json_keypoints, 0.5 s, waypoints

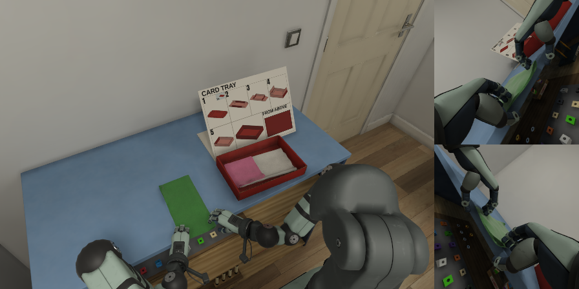R 465 -42 3, 49 27 -83, 73 40 56, 31, tips 13 18 104, 18 62 105, 3 61 105, -11 61 102. L 468 71 1, 49 -25 -83, -74 38 -55, 31, tips 13 -19 104, 18 -62 105, 4 -62 106, -11 -61 103. Base. Camera 15 195 911, 62 -33 -71, -47 -88 0
{"right": {"points": [406.2, -74.4, 102.6, 446.3, -52.7, -11.3, 483.5, -32.2, 17.2], "thumb": [12.7, 17.9, 104.3], "index": [17.8, 61.7, 105.1], "middle": [3.4, 61.5, 105.4], "ring": [-10.5, 61.2, 102.1]}, "left": {"points": [408.6, 100.8, 101.2, 449.1, 80.4, -12.8, 486.5, 60.9, 15.2], "thumb": [13.0, -19.1, 104.4], "index": [17.5, -62.3, 105.3], "middle": [3.7, -62.2, 105.6], "ring": [-10.9, -60.9, 102.6]}, "base": [0.0, 0.0, 0.000]}

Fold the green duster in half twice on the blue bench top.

{"right": {"points": [411.1, -72.0, 100.4, 454.8, -48.3, -10.6, 484.5, -32.0, 12.0], "thumb": [12.8, 24.1, 104.5], "index": [17.5, 55.9, 105.1], "middle": [3.4, 56.2, 105.3], "ring": [-10.5, 55.1, 102.1]}, "left": {"points": [410.6, 98.0, 99.3, 454.5, 75.9, -12.1, 485.2, 59.9, 10.9], "thumb": [13.0, -22.2, 104.5], "index": [17.5, -57.8, 105.3], "middle": [3.6, -58.4, 105.4], "ring": [-10.9, -54.5, 102.6]}}
